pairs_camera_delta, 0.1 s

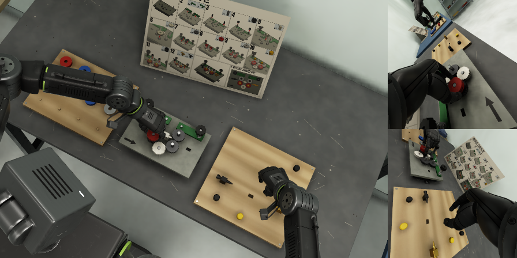R 192 157 1298, -8 36 93, -30 -90 32, 11, tips 13 23 104, 13 56 106, 5 36 63, -8 34 55, -18 33 50. L -121 14 1402, -5 37 93, -93 -36 9, 20, tips 11 -17 104, 12 -62 105, 5 -38 53, -9 -36 47, -18 -35 43. Base. Camera 1396, 8 -36 -93

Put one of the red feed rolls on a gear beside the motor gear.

R: position x=+0 y=+0 z=+0 rotation rx=+0.0 ry=+0.0 rz=+0.0 grip=-1 thumb thumb_x=+0 thumb_y=+0 thumb_z=+0 index index_x=+0 index_y=+0 index_z=+0 middle middle_x=-1 middle_y=+1 middle_z=+0 ring ring_x=+0 ring_y=+0 ring_z=+0 little little_x=+0 little_y=+0 little_z=+0 | L: position x=+0 y=+2 z=+6 rotation rx=+0.1 ry=+0.0 rz=+0.0 grip=-15 thumb thumb_x=+2 thumb_y=-13 thumb_z=-2 index index_x=+2 index_y=+13 index_z=-2 ring ring_x=+0 ring_y=+0 ring_z=+0 little little_x=+0 little_y=+0 little_z=+0 | base forward=+0 left=+0 turn_left=+0.0
